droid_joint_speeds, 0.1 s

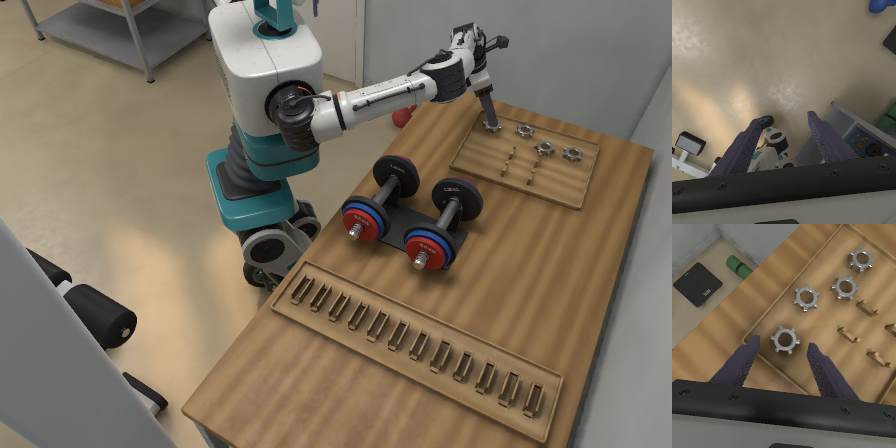R joints 103 11 -113 70 85 -69 78, 645 -91 66, 40 -12 -91, -29 -96 0, 75. L joints 103 102 -78 119 -80 113 -82, 270 480 158, 0 0 -100, 98 -17 0, 75. Torso joints 328. Base. Camera -165 -1083 988, 21 62 -76, 94 -34 -1

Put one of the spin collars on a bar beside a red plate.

[-0.12, -0.01, -0.03, -0.07, -0.08, 0.09, -0.01, 0.41, 0.00, 0.00, 0.00, 0.00, 0.00, 0.00, 0.00, 0.42, 0.000, 0.000, 0.000, 0.00]
